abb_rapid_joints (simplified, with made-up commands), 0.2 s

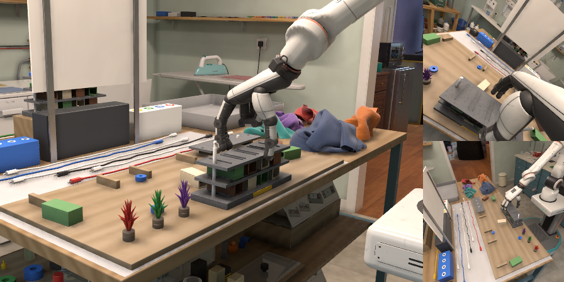R joints -6 -10 137 -21 19 15, 520 55 966, 0 -2 -100, 100 1 0, 97, tips 21 7 177, 33 125 178, 9 125 178, -14 57 94, -31 56 85. Torso joints 499. Base. Camera -74 975 1233, 59 -78 -23, -79 -61 3
MoveAbsJ [-6.5,-10.0,137.3,-20.7,18.9,14.9], v10, fine, tool0;
g_MoveTo 96.9;
Set_thumb [21.4,6.9,176.8];
Set_index [33.2,125.5,178.1];
Set_middle [8.5,124.7,178.1];
Set_ring [-14.0,57.2,93.6];
Set_little [-30.6,55.5,84.7];
Set_torso [498.6];
Set_base [0.0,0.0,0.0];

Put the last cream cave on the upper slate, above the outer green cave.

MoveAbsJ [-7.8,-8.9,133.2,-24.2,23.5,18.4], v150, fine, tool0;
g_MoveTo 89.5;
Set_thumb [21.4,10.9,176.8];
Set_index [33.1,121.5,178.1];
Set_middle [8.5,119.7,178.1];
Set_ring [-14.1,57.3,93.1];
Set_little [-30.4,55.6,84.9];
Set_base [-0.1,0.0,0.0];
